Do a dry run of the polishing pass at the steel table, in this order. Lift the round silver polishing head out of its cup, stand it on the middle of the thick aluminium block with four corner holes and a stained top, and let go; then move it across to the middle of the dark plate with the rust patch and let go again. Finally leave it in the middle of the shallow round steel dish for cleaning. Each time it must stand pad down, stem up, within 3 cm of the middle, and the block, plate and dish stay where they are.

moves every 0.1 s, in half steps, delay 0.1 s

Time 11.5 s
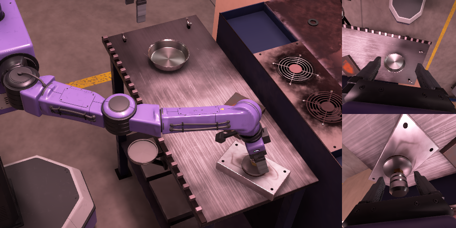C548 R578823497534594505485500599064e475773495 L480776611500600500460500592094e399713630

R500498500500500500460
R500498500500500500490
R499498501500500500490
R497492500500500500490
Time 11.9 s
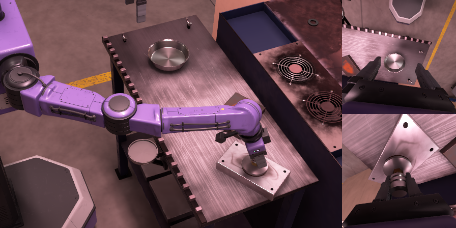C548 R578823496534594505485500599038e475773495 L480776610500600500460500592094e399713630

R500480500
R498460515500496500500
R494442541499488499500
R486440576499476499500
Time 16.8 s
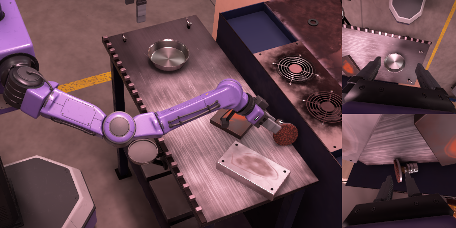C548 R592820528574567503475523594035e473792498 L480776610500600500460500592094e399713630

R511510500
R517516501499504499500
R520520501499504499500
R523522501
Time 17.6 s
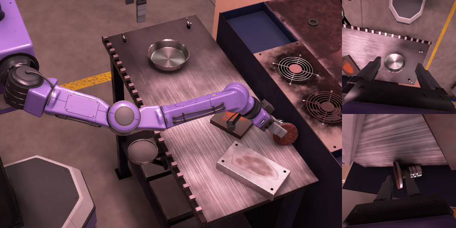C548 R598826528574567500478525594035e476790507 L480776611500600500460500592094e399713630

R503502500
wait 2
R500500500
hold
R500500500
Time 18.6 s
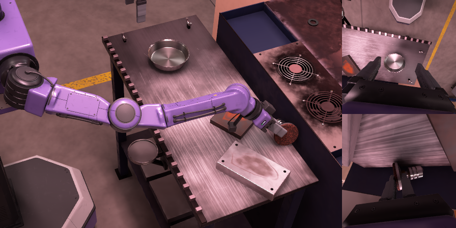C548 R599827528574567500478525594019e476790509 L480776611500600500460500592094e399713630

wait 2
R499498501
R496490501
R489480500
R479458501
R469440499500500500500
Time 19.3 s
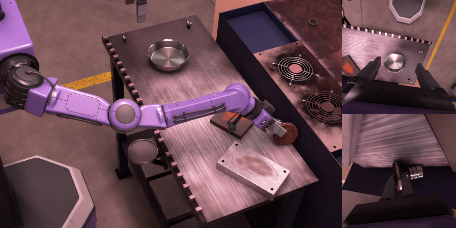C548 R598826528574567500478525594019e476790508 L480776611500600500460500592094e399713630

R452432501498500507500
R434434499497498514500
R418446500496498520500
R407460499494496522500
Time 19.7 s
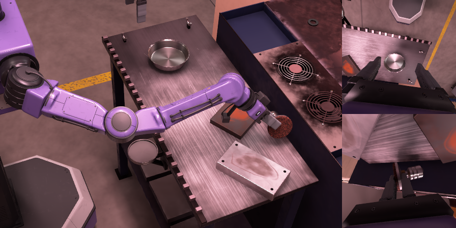C548 R591816528571570499477525594019e474789498 L480776610500600500460500592094e399713630

R401474499492496527500
R397482498492496529500
R397490498490496531500
R395496499490496531500
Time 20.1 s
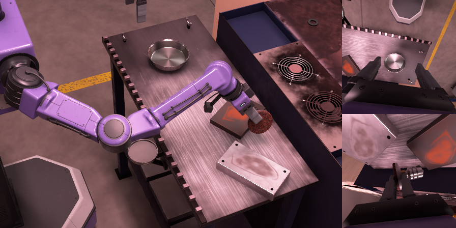C548 R574811528560580497471525592019e471785488 L480776610500600500460500592094e399713630

R395498499488496531500
R394500498488496531500
R394504498488496531500
R395508496488496531500
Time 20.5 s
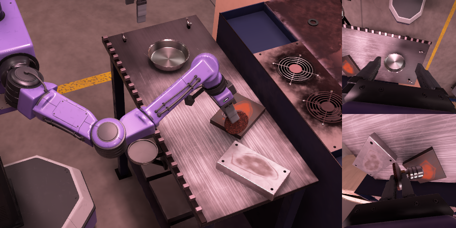C548 R554811527542590491463526589019e467780479 L480776610500600500460500592094e399713630

R398516496486498529500
R404522497486498526500
R421528497489498524500
R441532498492498518500
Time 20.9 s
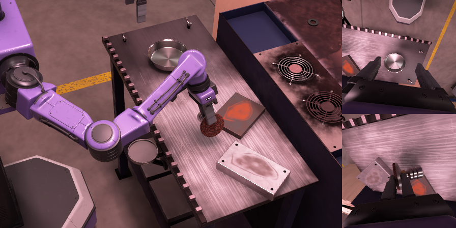C548 R537815527527595484457526586019e464778475 L480776610500600500460500592094e399713630

R463530499
R480524499
R492512500499500501500
R496504501
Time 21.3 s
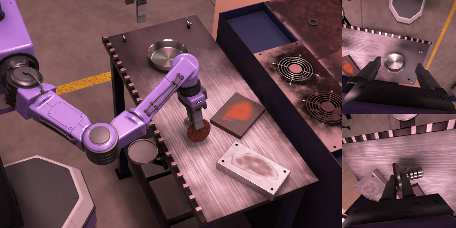C548 R531820526521596482455526585019e464779474 L480776610500600500460500592094e399713630

hold
hold
hold
R500498500501500501500
R500502500504500502500
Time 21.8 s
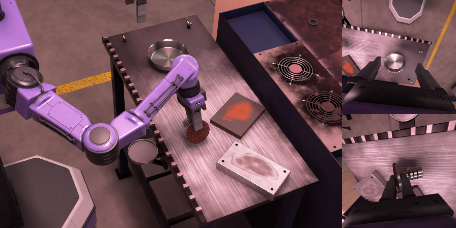C548 R530821526520596482454526585019e464779474 L480776611500600500460500592094e399713630

R500506500506500503500
R499508499506500503500
R499508499506500503500
R499508499507500502500
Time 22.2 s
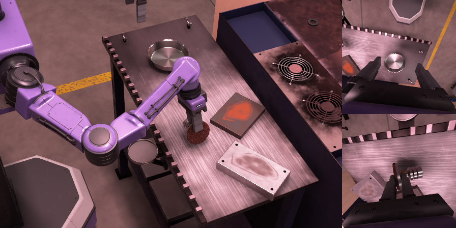C548 R530822526518597484454523586019e463780474 L480776610500600500460500592094e399713630

R500508500
R500508500504500502500
R500508500
R499506501
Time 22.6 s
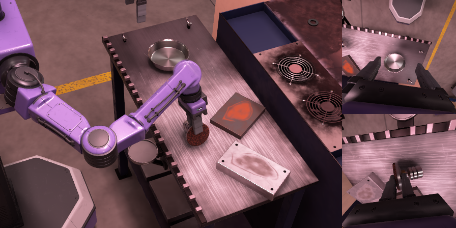C548 R531825526517598487454519586019e463781473 L480776610500600500460500592094e399713630

R499506501
R497506500
R499496501
hold
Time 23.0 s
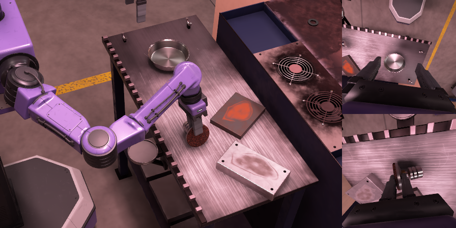C548 R531825526518598487454520586019e462781473 L480776611500600500460500592094e399713630

R500496500
hold
hold
hold
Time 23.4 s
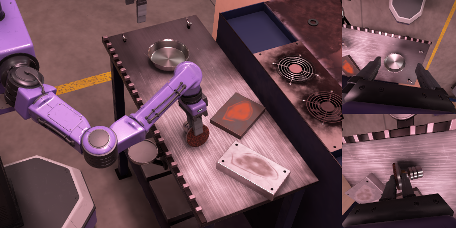C548 R531825526517598488453519586019e463781473 L480776611500600500460500592094e399713630

R500498500500500500510
hold
R499500501
hold
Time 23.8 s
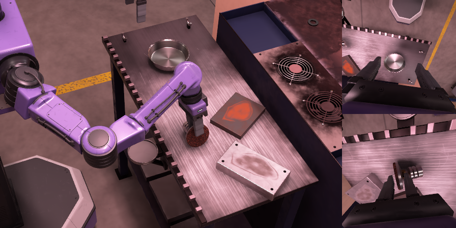C548 R531825526517598488453519586029e463781473 L480776611500600500460500592094e399713630

hold
R499494501
R496482501
R493468504499496501500
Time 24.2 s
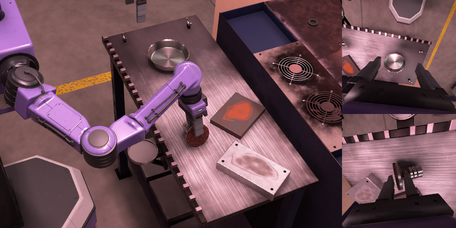C548 R530825526517598488453519586029e463781473 L480776610500600500460500592094e399713630

R488456508497492506500
R487460515495484513500
R484472521491476519500
R483488526488468525500
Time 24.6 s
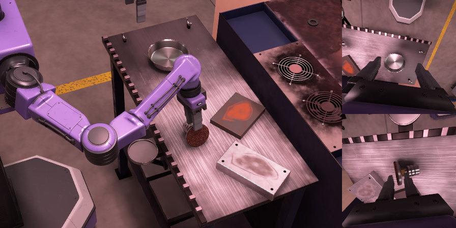C548 R529819527515598487449519584029e464778474 L480776610500600500460500592094e399713630

R482496528485464528500
R483502529483464526500
R483504529482464525500
R485506528481464523500
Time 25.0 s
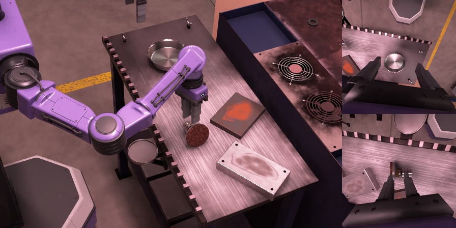C548 R525818532502598479428515568029e470774483 L480776611500600500460500592094e399713630

R485506525479462522500
R486508524478462520500
R488508525477462519500
R489510524477464516500
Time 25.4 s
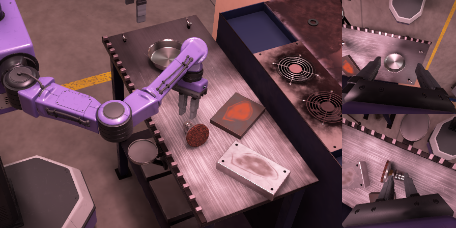C548 R523819536495595468415513551029e473771489 L480776611500600500460500592094e399713630

R491510522475464515500
R492510521474464513500
R492510521473462512500
R494510520473462512500
